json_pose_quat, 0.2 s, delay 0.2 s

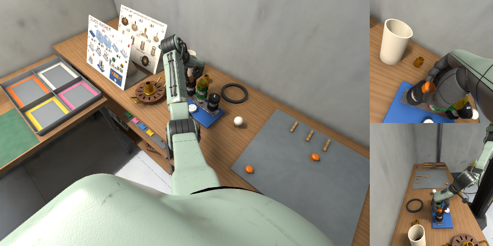R 629 493 157, -1 1 -100, 98 -19 -1, 24, tips 18 33 148, 31 76 150, 8 76 149, -13 50 70. Base. Camera 82 48 767, 42 38 -82, 67 -74 0
{"arm": {"position": [0.629, 0.493, 0.157], "rotation": [0.006, -0.771, -0.637, -0.001], "gripper": 0.024, "thumb": [0.018, 0.033, 0.148], "index": [0.031, 0.076, 0.150], "middle": [0.008, 0.076, 0.149], "ring": [-0.013, 0.050, 0.070]}, "base": [0.000, 0.000, 0.000]}

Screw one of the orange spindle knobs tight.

{"arm": {"position": [0.630, 0.495, 0.158], "rotation": [-0.001, -0.833, -0.553, 0.000], "gripper": 0.025, "thumb": [0.019, 0.033, 0.148], "index": [0.031, 0.077, 0.150], "middle": [0.008, 0.077, 0.149], "ring": [-0.013, 0.049, 0.071]}}
